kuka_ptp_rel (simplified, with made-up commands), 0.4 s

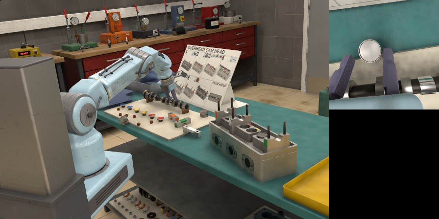R joints 5 76 26 36 -60 68 -151, 832 -5 46, 28 -16 -95, -50 -86 0, 47. Torso joints 505. Base. Camera -688 -627 535, 87 39 -32, 38 -92 -9

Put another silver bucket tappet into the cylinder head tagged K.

PTP_REL {A1 -0.52, A2 2.10, A3 -0.09, A4 -3.22, A5 0.11, A6 0.74, A7 -1.42}
